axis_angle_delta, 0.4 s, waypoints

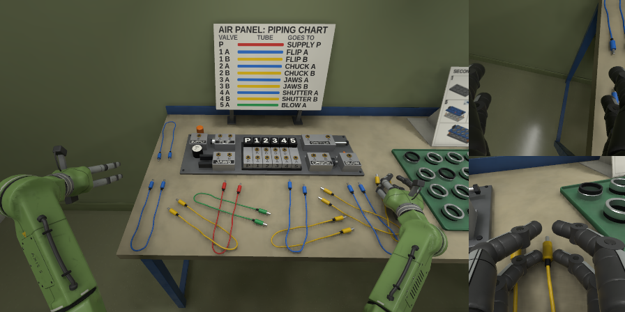R 585 -531 27, 91 -30 -29, -31 -95 0, 10, tips 18 -12 146, 18 14 146, -18 14 147, -18 -13 146. L 540 419 121, 75 15 -64, 20 -98 0, 126, tips 18 74 147, 18 -74 147, -18 -74 147, -18 74 147. Base. Head 0 46. Camera 112 0 638, 70 0 -72, 0 -100 0

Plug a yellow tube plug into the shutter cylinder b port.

right position: 0.0 0.0 0.0; rotation: -0.93 -0.05 -0.36 0.2; gripper: 0.0; thumb: 0.0 2.2 -1.1; index: 0.0 -3.0 -1.7; middle: 0.0 -3.1 -1.8; ring: 0.0 3.0 -1.7
left position: 0.0 0.0 0.0; thumb: 0.0 0.0 0.0; index: 0.0 0.0 0.0; middle: 0.0 0.0 0.0; ring: 0.0 0.0 0.0
base: 0.0 0.0 0.0
